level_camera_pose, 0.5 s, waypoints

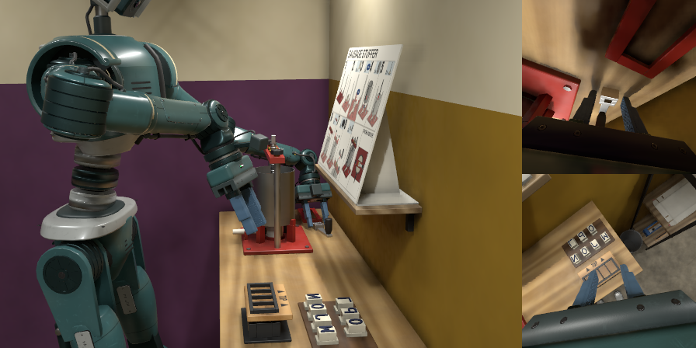R -15 300 1024, 40 91 -13, -32 0 -95, 40. L 171 506 1723, 15 86 -49, 95 0 30, 44. Base. Camera 1326, 0 20 98, 100 1 0
R496575506540591487468500405040 L543627681515586451595500530044 B500500500

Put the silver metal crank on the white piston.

L543627681515586451595500530000
